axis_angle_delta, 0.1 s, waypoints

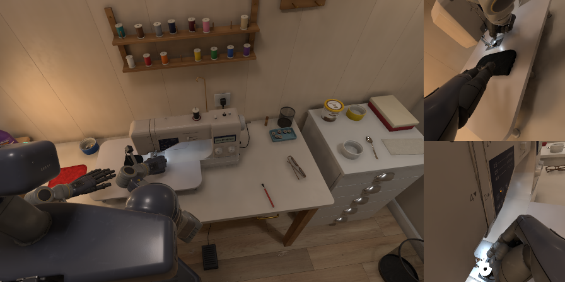R 514 -131 837, 70 10 -71, 15 -99 0, 0, tips 21 44 80, 17 48 124, 6 44 74, -10 40 66, -22 39 60. L 363 124 843, 15 -7 -99, -70 70 -15, 29, tips 56 -104 74, 27 -144 97, 4 -153 101, -18 -145 98, -40 -123 85. Base. Camera -172 -343 1749, 64 -5 -77, -12 -99 -4

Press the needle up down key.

right position: -0.6 -0.5 0.1; thumb: 0.0 0.0 0.0; index: -0.1 0.1 0.0; middle: 0.0 0.0 0.0; ring: 0.0 0.0 0.0; little: 0.0 0.0 0.0
left position: 0.0 0.0 0.0; rotation: 0.37 0.15 0.92 0.5; gripper: 2.9; thumb: 0.0 0.0 0.1; index: 0.0 0.1 0.1; middle: 0.0 0.0 0.0; ring: 0.0 0.0 0.0; little: 0.0 0.1 0.1
base: 0.0 0.0 0.0
